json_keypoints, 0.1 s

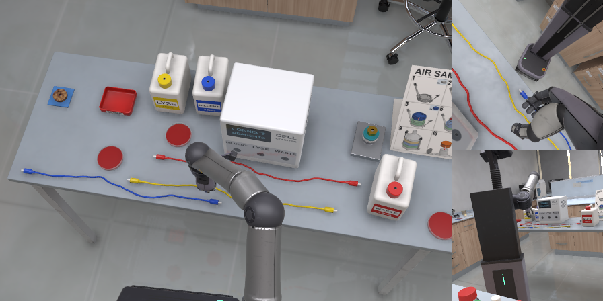R 553 -151 975, 55 -27 -79, -74 30 -61, 30, tips 13 18 105, 18 61 105, 3 61 105, -10 61 102. Base. Camera -104 -121 2538, 42 -5 -91, -23 -97 -6
{"arm": {"points": [487.5, -118.8, 1070.2, 571.5, -158.2, 990.1, 534.8, -143.2, 959.8], "thumb": [12.7, 18.3, 104.7], "index": [17.5, 60.8, 105.2], "middle": [3.4, 60.7, 105.1], "ring": [-10.3, 61.1, 102.2]}, "base": [0.0, 0.0, 0.000]}

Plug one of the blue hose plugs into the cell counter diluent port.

{"arm": {"points": [489.3, -106.1, 1052.9, 553.4, -143.7, 955.5, 512.2, -126.4, 934.2], "thumb": [12.8, 18.5, 104.7], "middle": [3.5, 60.7, 105.2], "ring": [-10.4, 61.5, 102.2]}}
